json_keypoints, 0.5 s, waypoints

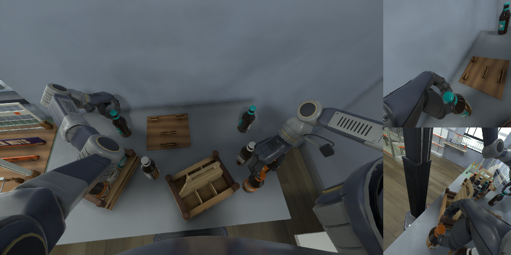R 262 -275 229, -31 -5 -95, -18 98 1, 48, tips 15 15 124, 24 78 125, 6 78 125, -10 41 66, -21 39 59. L 589 281 181, -10 -14 -98, -82 57 0, 20, tips 15 -26 124, 24 -61 125, 7 -61 126, -10 -40 61, -21 -40 55. Base. Head -6 60. Camera 101 -7 855, 49 -5 -87, -10 -99 0
{"right": {"points": [299.1, -269.7, 343.2, 268.2, -309.1, 228.9, 256.2, -241.9, 229.4], "thumb": [14.9, 15.2, 124.0], "index": [23.7, 78.4, 125.2], "middle": [6.1, 78.4, 125.0], "ring": [-10.2, 40.5, 66.1], "little": [-21.1, 39.4, 59.5]}, "left": {"points": [601.2, 298.2, 298.9, 572.9, 292.3, 180.7, 605.6, 269.7, 180.7], "thumb": [14.9, -26.1, 124.4], "index": [23.7, -60.6, 125.3], "middle": [6.8, -61.0, 125.6], "ring": [-9.8, -40.5, 60.9], "little": [-20.8, -40.0, 55.1]}, "base": [0.0, 0.0, 0.000], "head": [-0.100, 1.050]}

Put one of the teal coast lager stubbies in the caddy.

{"right": {"points": [298.7, -269.8, 343.3, 267.9, -309.2, 229.0, 255.8, -241.8, 229.6], "thumb": [15.0, 14.9, 124.0], "index": [23.6, 78.6, 125.2], "middle": [6.1, 78.5, 124.9], "ring": [-10.3, 40.7, 66.1], "little": [-20.8, 39.5, 59.5]}, "left": {"points": [596.1, 285.4, 339.3, 574.5, 275.4, 221.1, 594.0, 261.5, 221.1], "thumb": [17.5, -52.5, 115.4], "index": [21.7, -48.3, 121.0], "middle": [5.5, -47.7, 119.3], "ring": [-9.7, -40.9, 57.6], "little": [-21.1, -40.8, 51.8]}, "base": [0.1, 0.0, 0.000], "head": [-0.102, 1.049]}
